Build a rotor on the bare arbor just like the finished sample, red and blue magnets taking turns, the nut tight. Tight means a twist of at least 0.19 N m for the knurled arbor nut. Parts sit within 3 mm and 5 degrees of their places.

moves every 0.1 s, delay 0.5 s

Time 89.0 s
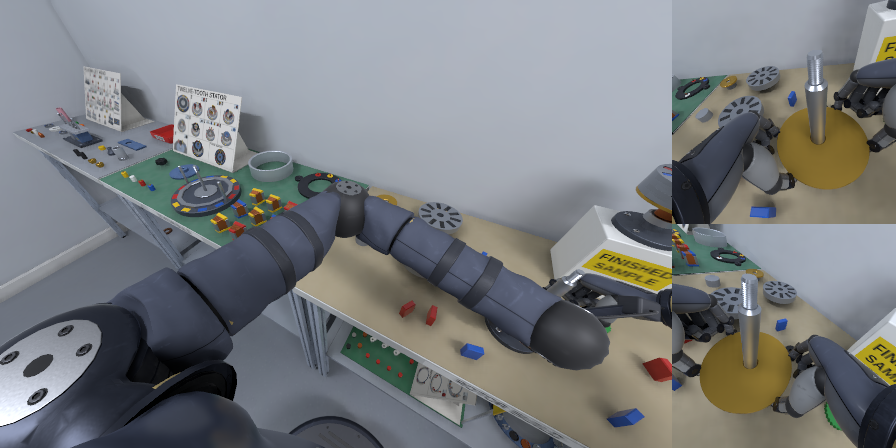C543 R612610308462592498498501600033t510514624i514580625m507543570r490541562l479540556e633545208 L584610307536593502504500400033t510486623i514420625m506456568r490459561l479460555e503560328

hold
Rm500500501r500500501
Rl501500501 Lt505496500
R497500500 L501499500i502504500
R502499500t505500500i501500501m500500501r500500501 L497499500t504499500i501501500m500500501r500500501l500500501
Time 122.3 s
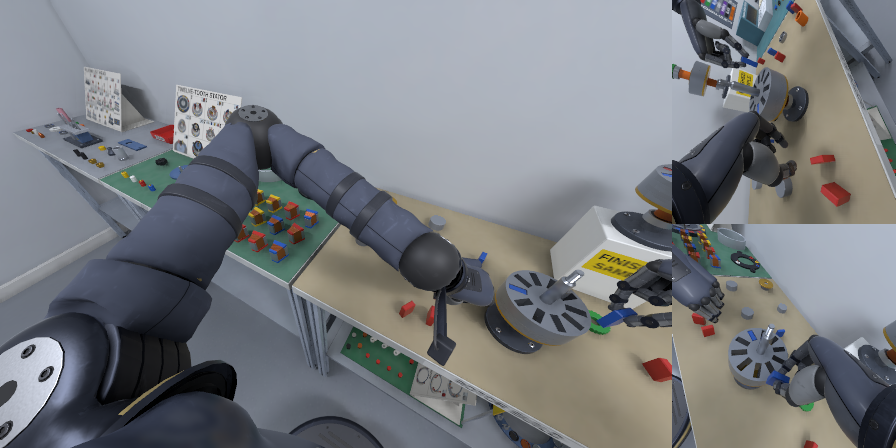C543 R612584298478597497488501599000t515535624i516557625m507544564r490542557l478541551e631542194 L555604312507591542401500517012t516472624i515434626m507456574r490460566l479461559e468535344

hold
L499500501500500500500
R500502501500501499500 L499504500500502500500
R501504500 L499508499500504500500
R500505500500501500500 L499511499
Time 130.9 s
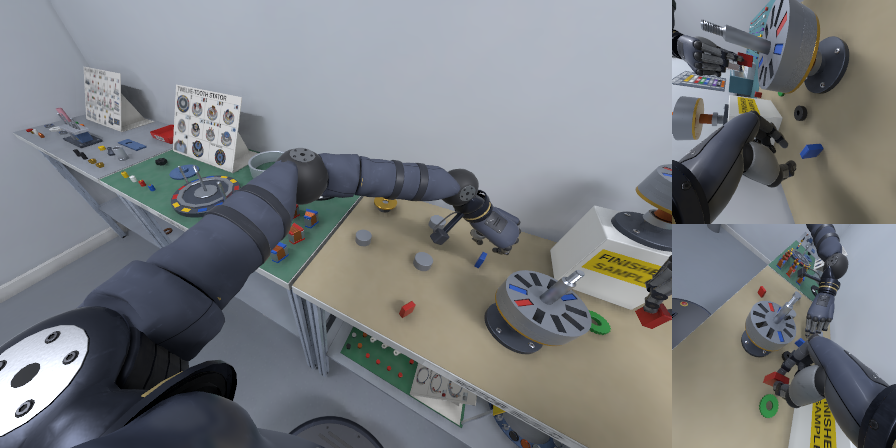C543 R631587300499600498419501559001t515534624i517556625m506544564r490540558l479540552e633542214 L596608350535585540425500566011t515472624i515434625m506457574r490460566l479460559e484551340

R488503507501504500500 L501501499
hold
R500500500
hold
hold
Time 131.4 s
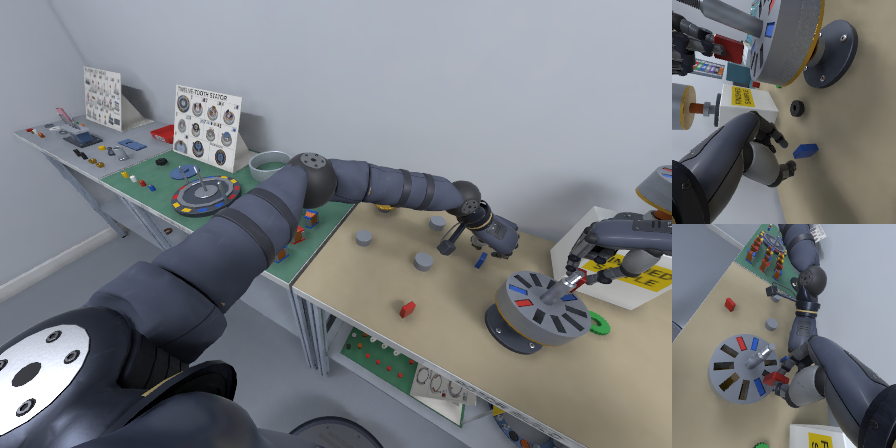C543 R608584314500600499433500574001t515534624i517556625m506545563r490542556l478541551e632537219 L598612350532585542421500561011t515472624i515434625m506457574r490460566l479460560e488552338

hold
R500502500501504500500 L500504500500502500500
R500504501501507499500 L500509499500503500500
R499505501 L500512499
R499507501500502500500 L500511500
R500510500 L499509500
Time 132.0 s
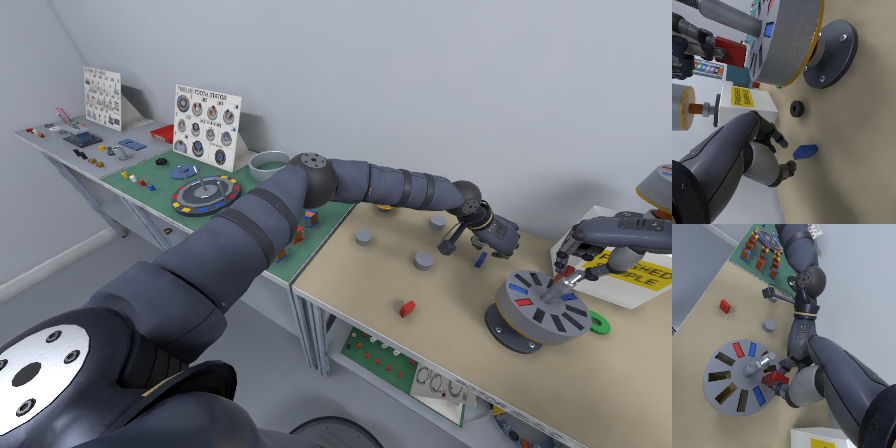C543 R606585315500600500435500576001t515534624i517556625m506545563r490542556l478541551e632536220 L598612350532585542421500561011t515472624i515434625m506457574r490460566l479460560e488552338

R501511500 L500506500
R500511499 L500503500
R500509500
R500506500
R499504500
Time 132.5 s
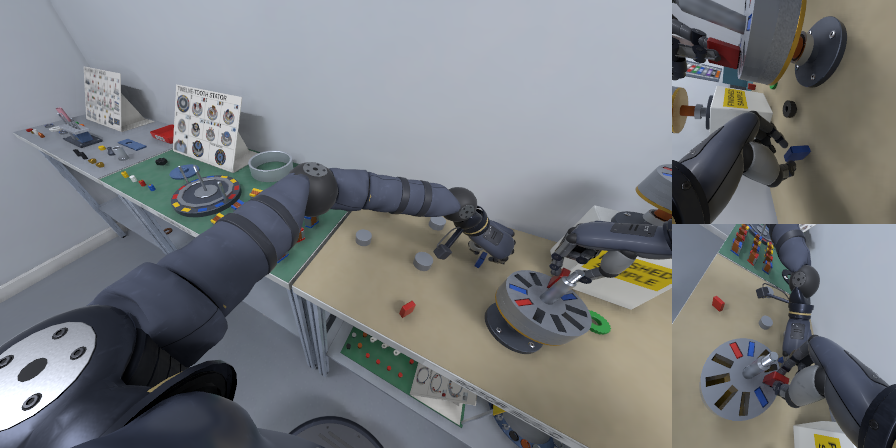C543 R606588315500600501440500580001t515534624i517556625m506545563r490542556l478541551e632537219 L598617350533585541422500563011t515472624i515434625m506457574r490460566l479460560e489556338

R499502500
hold
hold
Rt502507498i501493498 Lt500496500i500504500
Rt500499500i500499500 L500500501
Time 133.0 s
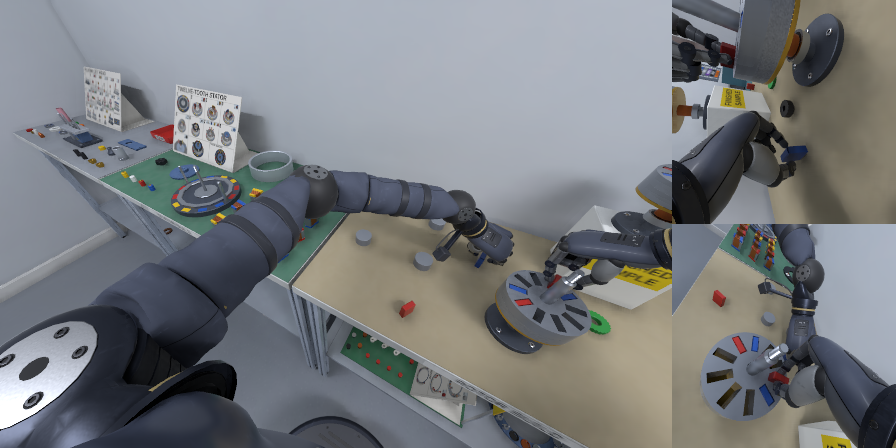C543 R606593315500600501440500580001t515534624i517556625m506545563r490542556l478541551e632539219 L598618350533585541422500563011t515472624i515434625m506457574r490460566l479460560e489557338

Rt500498500i500502500 Li500504500
R500499499t500497500i500503500 Lt500497500i500505500
Rt500497500i500504500 Lt500497500
R500496500t500496500i499508500m500500502r500499502l500499501 Li500505500
R501487499501501499500t500498500m500499505r500499504l501497503 Lt500497500i501505500
R502479495502503497500m500499504l501498505 Lt500501501i500501500
R510480484503508495500i499502500m500499507r500499506l500499503 Lt501496499i501505498r500500499l500500499
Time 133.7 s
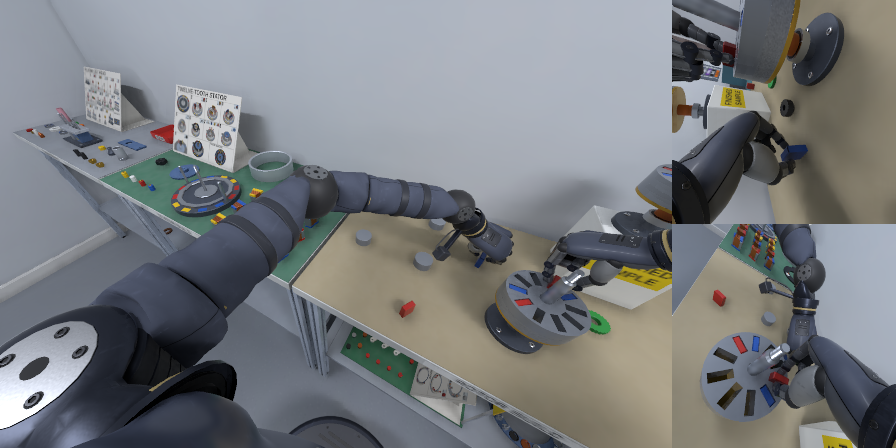C543 R606593315500600501440500580004t515532624i517556626m506545563r490542556l478541551e632539219 L598618350533585541422500563006t515468624i515438625m506457574r490460566l479460560e489557338

R519485472504512494500i499501500r500499505l500500502e500497460 L500498500t501490497i502510496m500500497r500500497l500500497
R529494459504514493500t500499501m500500505r500499505l500500502e499507447 L500489499t501485495i502513495
R535503452504514492500r500500502e496519441 L500476498500501500500m500500497r500500497
R537510449503512492500m500500502r500500502e491525442 L495462494500502500500i502513495m500500497r500500497l501499498
R536514450502510493500l501500502e487528445 L489452488500503501500m500500497r500500497l501499498
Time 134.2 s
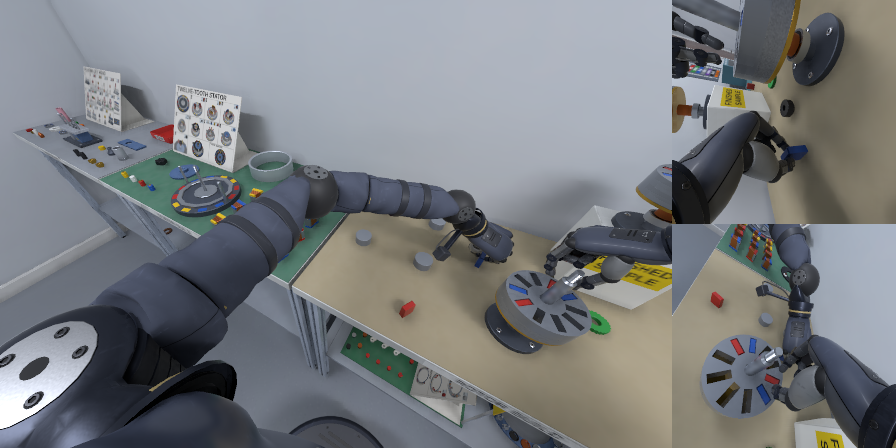C543 R607588314503600502442500581011t515528624i516565625m506544567r490541560l479539554e632538217 L598618350533585541422500563002t515467624i516442626m506457574r490460566l479460560e489557338

R535516452502509493500 L484449479499503501500m500500497r500500497l501499498
R536518452502508492500 L481452470498504501500m500500497r500500497l500500498
R537520452502507492500l500500501 L481460460499504501500e483465501
R537522452501507492500 L483467453499503501500t502487495m500500497r500499497l500500498e487463497
R537524453501506491500 L487477447499503501500e495466493
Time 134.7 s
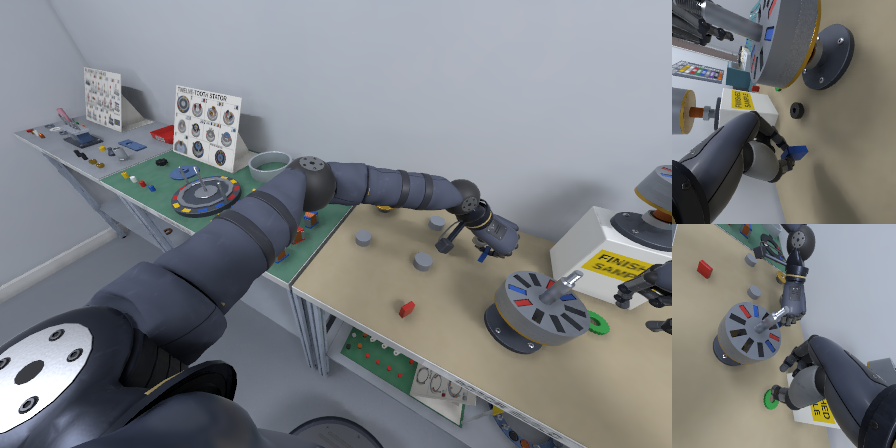C543 R623587293517598507463499593012t515527625i515566625m507543573r490540565l478539557e630544189 L597609349534585540423500564000t515465624i516443625m506457570r490460563l479460556e487552339

R537524454501505491500e471523469 L492486444m500500497l500499498
R537525456501505491500e472520474 L499496443500501500500t502487496m500499498r499499498
R534525459502505490500e474516479 L504502447501501499500
R526523468501505490500e479511484 L507507458501501499500
R518517478500505491500e485508489 L507508472500501499500
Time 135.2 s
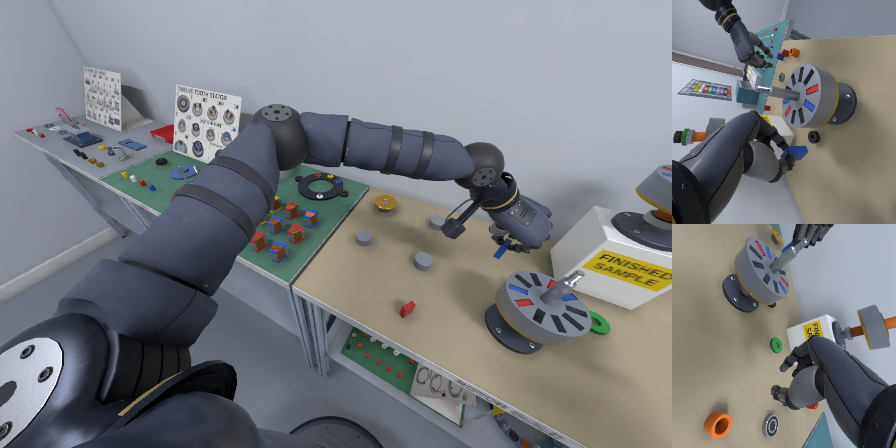C543 R644597266532594508478499598012t515527625i515566625m507543574r490540566l479539559e618560163 L588586331535586537428500569000t515465624i516443625m507456566r490460559l479460553e478532340

R509509490500503495500 L504505487500501499500
hold
hold
hold
R499504499 L501501499
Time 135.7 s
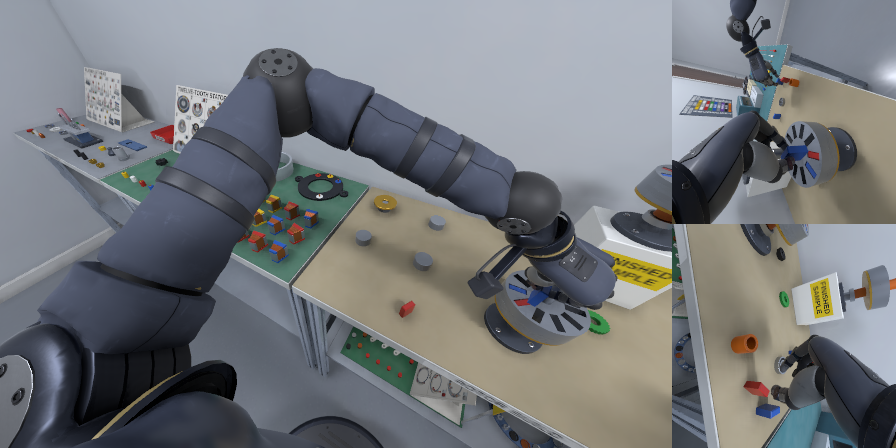C543 R663610244549587507487500599012t515527625i515566625m507543574r490540566l479539559e603570150 L588584303537585537429499571001t515465624i516443625m507455563r490458556l478458551e484517332

R498508500 L501503499
R499511500 L500506500
R499512501 L500508501
R499510500 L499510501
R500506500 L499511500
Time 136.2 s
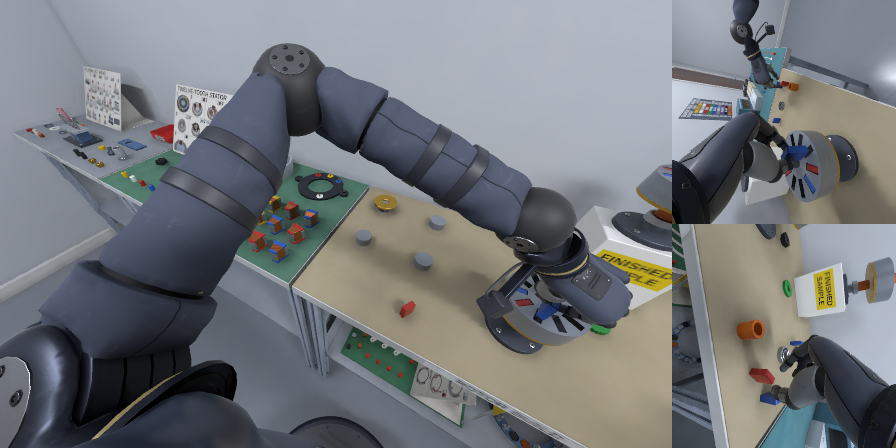C543 R665612241553585505490500599012t515527625i515566625m507543574r490540566l479539559e601571148 L589585299538585537430500571001t515465624i516443625m507455563r490458556l478458551e487516330

L499510500
L500509500
L500507500
L499505500
hold
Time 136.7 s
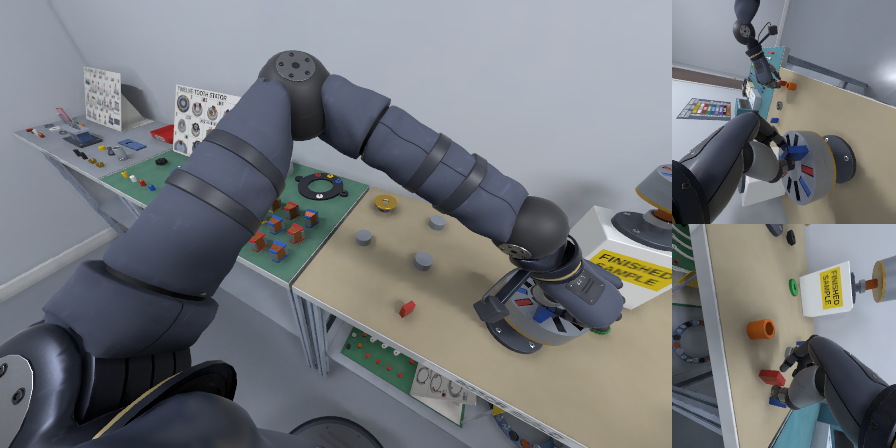C543 R665618241553585505490500599012t515527625i515566625m507543574r490540566l479539559e601570148 L589589299538585537430500571001t515465624i516443625m507455563r490458556l478458551e488518331

hold
hold
R500500500t500507500i500495500 Lt501493498i501507498r500499500
R501500500 Lt501500500i500501500r500500499
Ri500495500 Lt500502500i500498500r500501500
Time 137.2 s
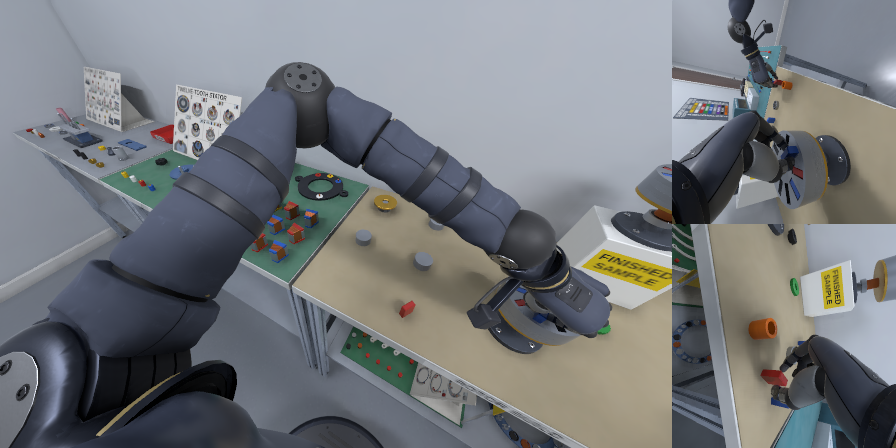C543 R665619241553585505490500599012t515527625i515566625m507543574r490540566l479539559e601570148 L589593299538585537430500571001t515465624i516443625m507455563r490458556l478458551e489521331

Rt500506499i501494500 L500499500t500503500i500497500r500501500
Rt500506499i501495500 L500498500t500503500i500496500
Ri501494500 L500496500t500504500i499494500m500500502r500500502l500501501
Rt500505498i500495498r500500499 L499490501499500501500i499495500m500501505r500501504l501503503
Rt501510497i502489496m500500498r500500497l500501498 L497484503498501503500t500503500i499496500m500501504r500501507l500502505
Rt501515495i502485494m500500497l501500497 L487483507494503506500m500501507l500501503
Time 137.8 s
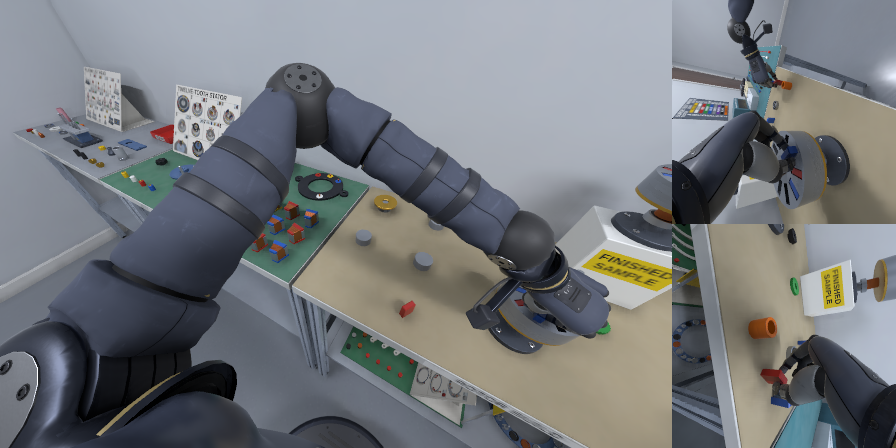C543 R665619241553585505490500599004t515534625i515561626m507543574r490540566l479539559e601570149 L589593299538585537430500571003t516467624i516442626m507455563r490458556l478459551e489521331

R499498501i502486495r500500497 L475487511490504510500l500500502
R498488502500497500500t501515495i502485495m500500497r500500497l501501498 L461496516488505513500m500500505r500500502l501500502
R495477504500493500500m500500497r500500497l501500498e500501500 L452505519487506514500r500500502e465529523
R486466510500487500500m500500497r500500497l500500498e503500503 L449514520487507515500m499500502r500500502e466529519
R477459518500482501500m500500497r500500497l500500498e509497506 L450521519488507515500r500500502l500500502e470529515
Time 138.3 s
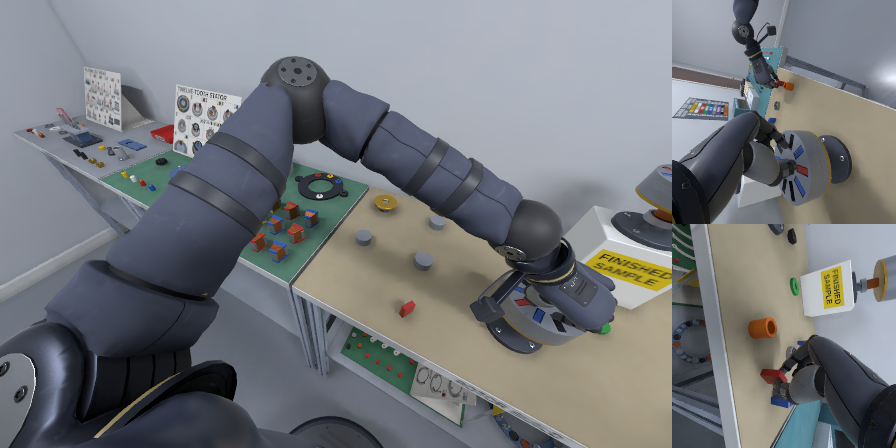C543 R665619241553585505490500599000t515536624i516558626m507543573r490540565l479539559e601570149 L588589300536586535430500572010t515471624i515435625m507456567r490460560l479461554e487519331

R469460525499480502500e514494510 L453528518489506515500e475528510
R464463530499480501500m500500497r500501497l500501498e517492513 L456533517489506516500l500500502e482527507
R460468533499481501500e519490515 L461536514489507516500e490526505
R457473534500482501500m500500497l500501498e520488518 L467536511491506515500
R456477535500482501500e521486519 L478531507494504512500
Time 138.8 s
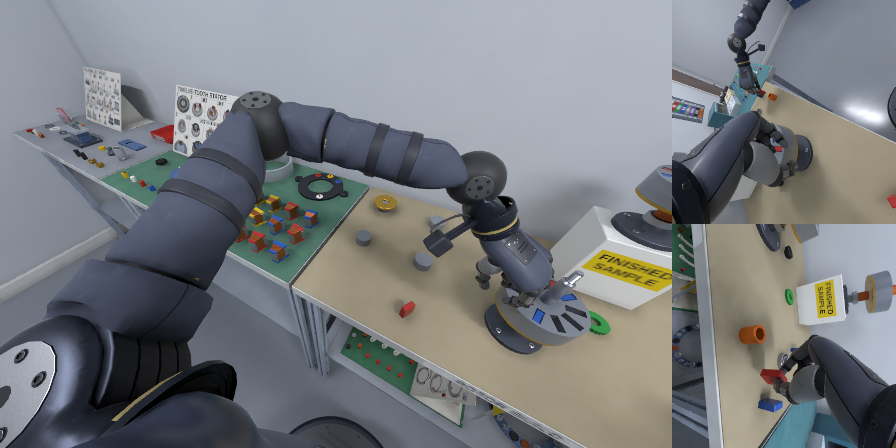C543 R662610243552585511479500598000t515536624i516558626m507543569r490540561l479539555e602571149 L567589307517598513438500578012t515472624i515434625m507457573r490460565l479461557e470532342

R455480535500481501500m500501498r499501499l500501499e523484524 L489522504496503509500
R455484534500481501500 L496512501498502505500
R454488534500481500500
R453492536501481500500m500501499r500502499
R452495536501480500500 L500500500500500500500
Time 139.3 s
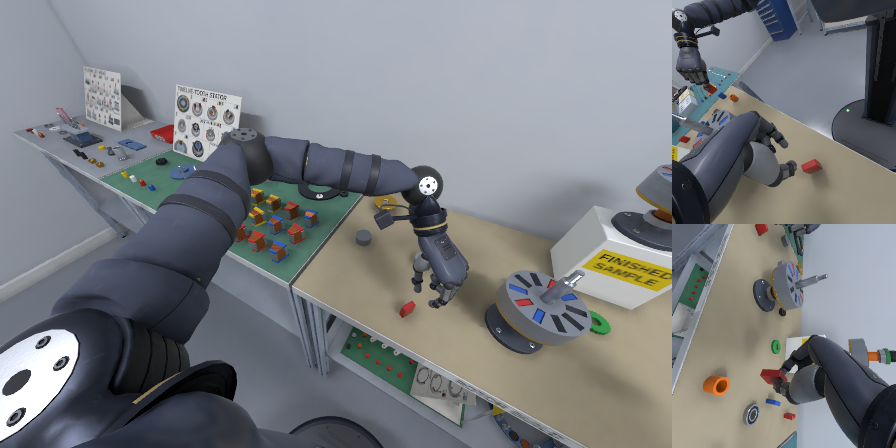C543 R642591260543586528446500584000t515536624i516558626m507544565r490541557l479541552e611566156 L544606315490599493448501585012t515472624i515434625m506457574r490460566l479461560e461546346

R454500533501479500500
R458504530502479500500
R468506523502481500500e510482532
R479506515502484500500
R490503507502490500500
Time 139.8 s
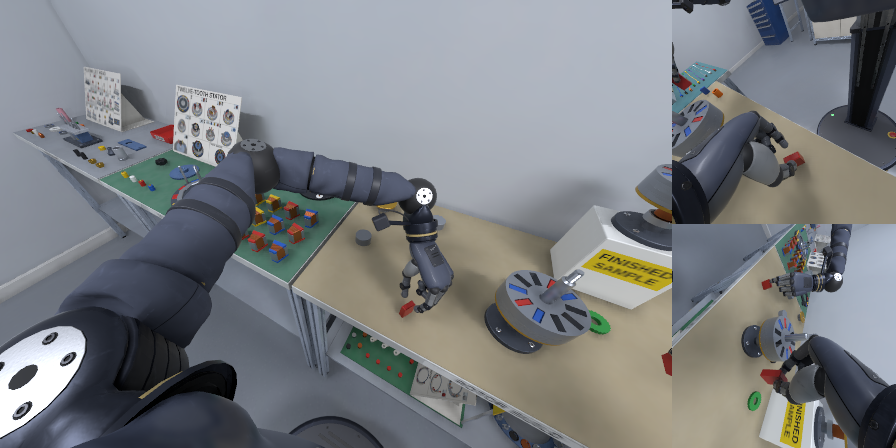C543 R616583280530586541419500559000t515536624i516558626m507545563r490542556l478541551e623554171 L540612316482598489450500587012t515472624i515434625m506457574r490460566l479461560e463549346

R497501502
hold
hold
R500501499500499501500 L499504500500499500500
R500504499499498501500 L498508500500498500500
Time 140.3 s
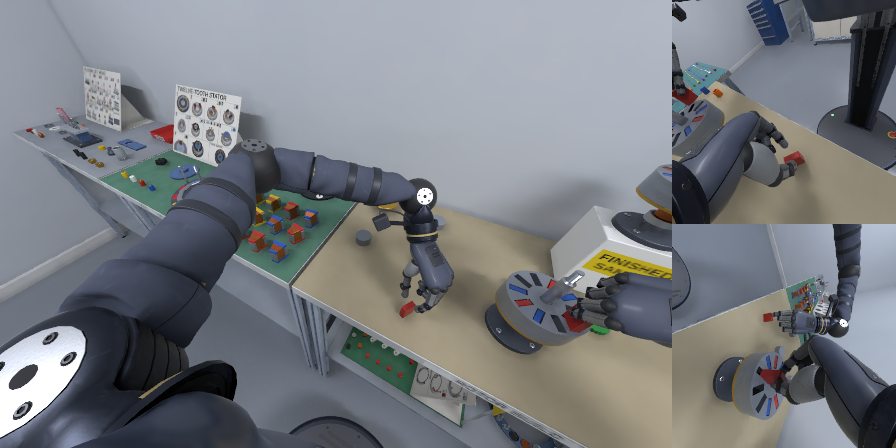C543 R596585295514585551404500527000t515536624i516558626m507545562r490543556l478542551e630544190 L541612316482598489450500587012t515472624i515434625m506457574r490460566l479461560e464550346

R501506499 L498511500
R501507500 L500511500
R500509500 L500509500
R500511500 L500506500
R500511500 L500503500
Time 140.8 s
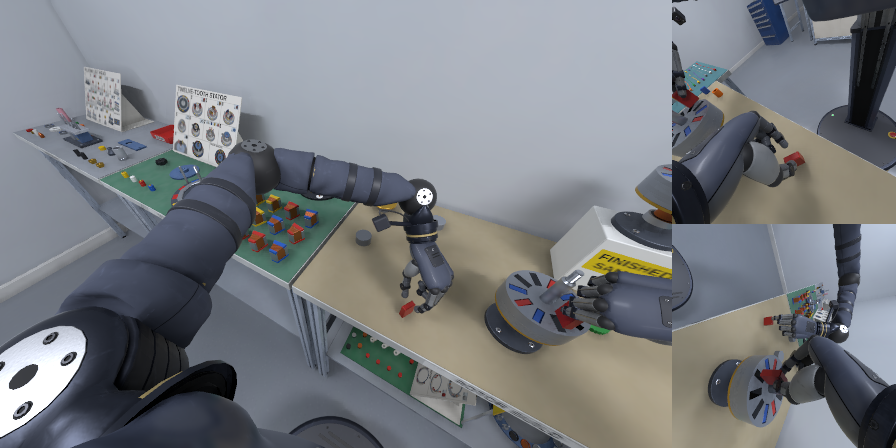C543 R595585295512585552403499523000t515536624i516558626m507545562r490543556l478542551e631544191 L541613316482598489450500586012t515472624i515434625m506457574r490460566l479461560e463550346

R500509500
R499507500
R499504499
R500502499
hold
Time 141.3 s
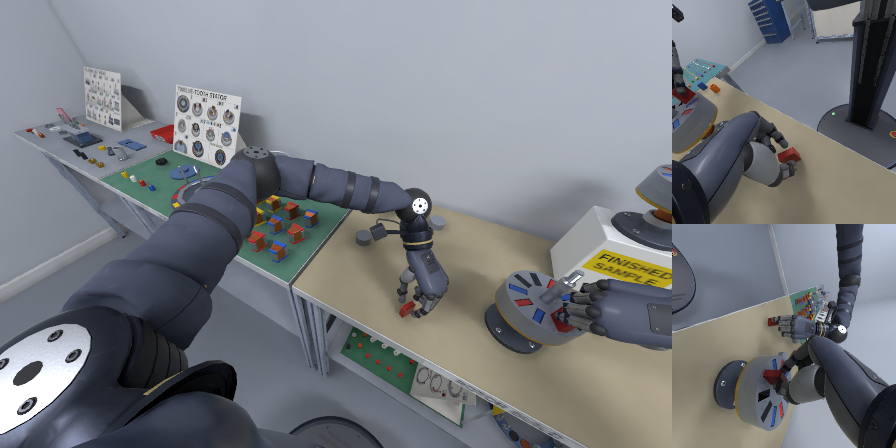C543 R595590295511585552402499522000t515536624i516558626m507545562r490543556l478542551e631545191 L540618316482598489449500586012t515472624i515434625m506457574r490460566l479461560e463553346

hold
R500500500t501507498i501492498 L501500501t499496500i500505500
Rt501500500i500499500
Rt500498500i500502500 Lt500496500i501505500
R500499500t500497500i500503500 Lt500497500i500506500
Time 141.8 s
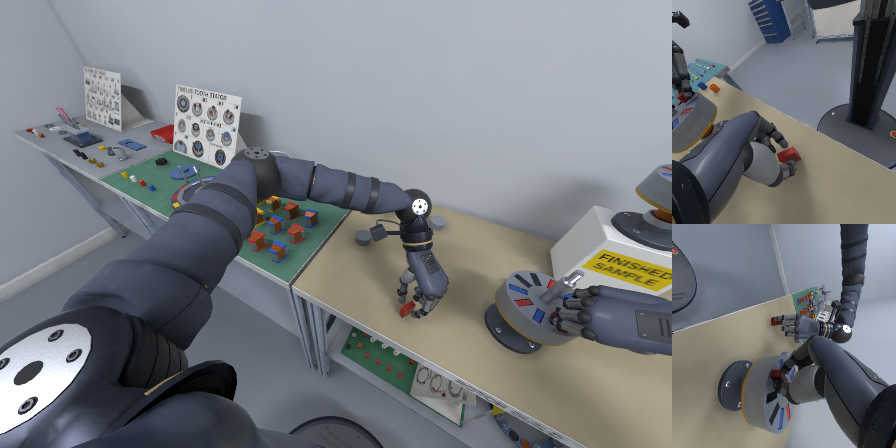C543 R595593295511585552402499522000t515536624i516558626m507545562r490543556l478542551e631546191 L540618316482598489449500586012t515472624i515434625m506457574r490460566l479461560e463553346

Rt500497500i500504500 Lt500497500i500505500
R500496500t500494500i499507500m500500502r500499502l500499501 Lt500497500i500506500
R500488500499501500500m500497504r500497503l501497503 Lt500499500i500502499
R503481498498503501500i499503499m500499505r500498506l501498505 Lt501496499i501506498r500500499
R513481493495507502500m499499508r500499504 Lt501490497i502511496m500500497r500500497l500500498
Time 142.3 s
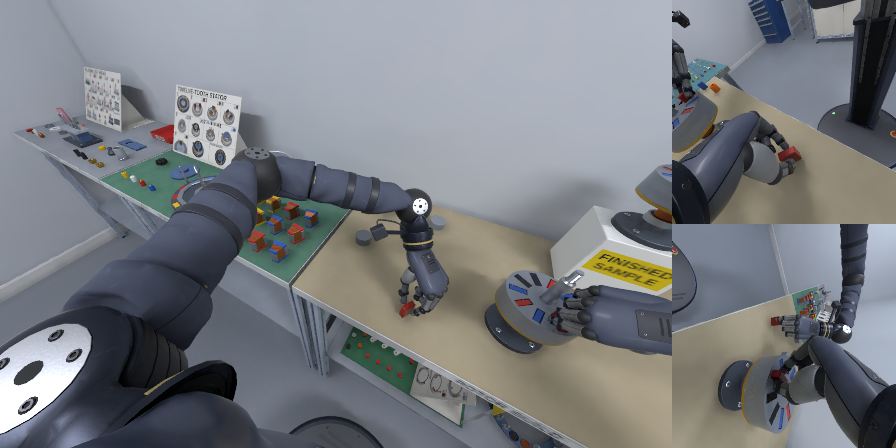C543 R595593295511585552402499522003t515535625i516559626m507545562r490543556l478542551e631546192 L541618316482598489449500586006t515468624i516439626m506457574r490460566l479461560e464553346

R526486487492510502500l500500503 L500498500500499500500t502486495i503514494l501500497
R539492480490512503500r500500502 L500488500500497500500i502514495r500500497
R548499473489513504500m500500502r500500502l500500502 L502476501500493500500t501486496i502514495m501500497r500500497l501499497
R551505470490513504500m500500502r500500502 L507462501500483500500t501486496m501500497r500500497e488474500
R551510470491511504500m500500502r500500502l500500502e494508483 L513452501500474500500m500500497r500500497l500500498e485466499
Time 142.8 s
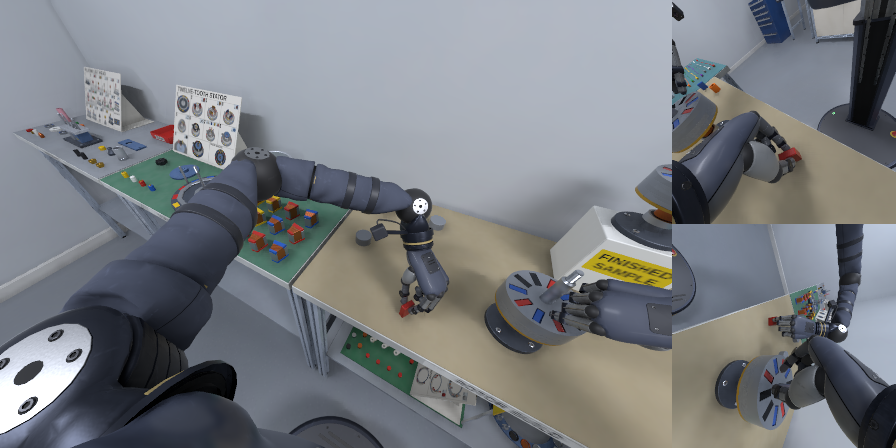C543 R596589295511586550403499524011t515528625i515566626m507543566r490540559l479539554e631545191 L541618316482598489449500586002t515467624i516443626m506457574r490460566l479461560e464553346

R551512470492510504500r500500502 L522451502500468500500m500500497r500500497l500500498e491464497
R550515470492510503500r500500502l500500502 L532455503499464500500e500462494
R549519469493509503500 L542464503499463500500m500500497r500499497l500499498e513461490
R549518469494508503500 L549470503500464500500e524459486
R549519468494508503500 L554480502500464500500m500500497l500499498e535457480
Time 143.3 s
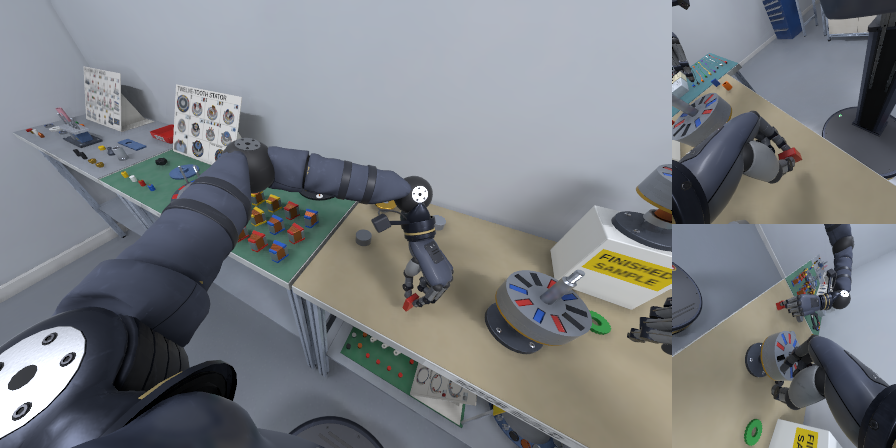C543 R617585282514594531411499545012t515528625i515566625m506543572r490541563l478539558e628548182 L542608316484598487437500578000t515466624i516444626m507457569r490460561l479460555e460546346

R548520468494508503500 L556488502500464500500e544455471
R547521467494508504500 L555495503501466500500m500499498r500499499l500499499e550462466
R546522467495508504500 L552501502501469499500e550475466
R545523469495507503500 L540505501501474499500e541485471
R542522472495507503500 L526505501501479500500t502486496r499498499e529492478
